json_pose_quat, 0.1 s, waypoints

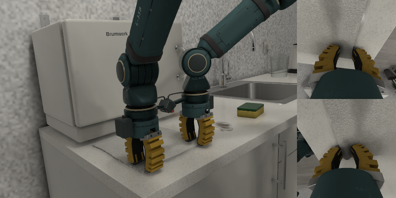R 568 150 15, 1 0 -100, 100 1 1, 24. L 564 327 15, 1 0 -100, -100 -2 -1, 32. Camera 170 618 244, 77 -61 -19, -63 -77 -7
{"right": {"position": [0.568, 0.150, 0.015], "rotation": [0.002, 0.704, 0.710, 0.003], "gripper": 0.024}, "left": {"position": [0.564, 0.327, 0.015], "rotation": [0.003, -0.713, 0.701, -0.002], "gripper": 0.032}}

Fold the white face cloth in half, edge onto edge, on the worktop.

{"right": {"position": [0.568, 0.150, 0.011], "rotation": [-0.002, 0.709, 0.706, 0.001], "gripper": 0.015}, "left": {"position": [0.564, 0.327, 0.012], "rotation": [-0.002, -0.717, 0.697, 0.001], "gripper": 0.022}}
